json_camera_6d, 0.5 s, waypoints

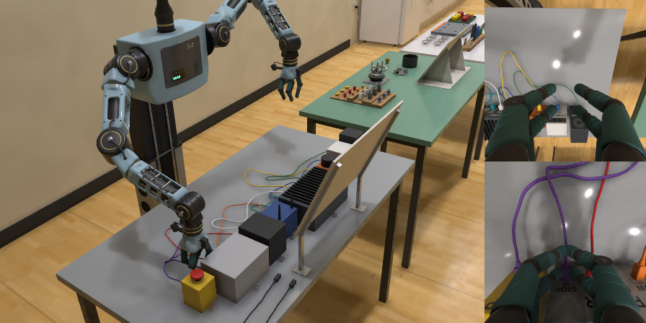R -138 319 1492, 5 87 50, 61 -42 67, 0, tips 18 -3 131, 19 6 131, -19 12 130, -19 -10 130. L 202 -275 2031, 6 87 49, 60 -42 68, 25, tips 18 20 131, 19 -21 131, -19 -20 131, -19 21 131. Base. Camera 1051, -6 -87 -49
{"right": {"position": [-0.138, 0.319, 1.492], "rotation": [-0.792, -0.270, 0.548, 0.609, -0.421, 0.673], "gripper": 0.000, "thumb": [0.018, -0.003, 0.131], "index": [0.019, 0.006, 0.131], "middle": [-0.019, 0.012, 0.130], "ring": [-0.019, -0.010, 0.130]}, "left": {"position": [0.202, -0.275, 2.031], "rotation": [-0.796, -0.254, 0.549, 0.602, -0.421, 0.678], "gripper": 0.025, "thumb": [0.018, 0.020, 0.131], "index": [0.019, -0.021, 0.131], "middle": [-0.019, -0.020, 0.131], "ring": [-0.019, 0.021, 0.131]}, "base": [0.000, 0.000, 0.000]}

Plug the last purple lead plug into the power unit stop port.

{"right": {"position": [-0.141, 0.319, 1.494], "rotation": [-0.790, -0.266, 0.553, 0.611, -0.420, 0.671], "gripper": 0.000, "thumb": [0.018, 0.027, 0.108], "index": [0.019, -0.036, 0.093], "middle": [-0.019, -0.029, 0.099], "ring": [-0.019, 0.030, 0.098]}, "left": {"position": [0.204, -0.273, 2.029], "rotation": [-0.796, -0.256, 0.548, 0.602, -0.420, 0.679], "gripper": 0.025, "thumb": [0.018, 0.020, 0.131], "index": [0.019, -0.020, 0.131], "middle": [-0.019, -0.021, 0.131], "ring": [-0.019, 0.021, 0.131]}, "base": [0.000, 0.000, 0.001]}
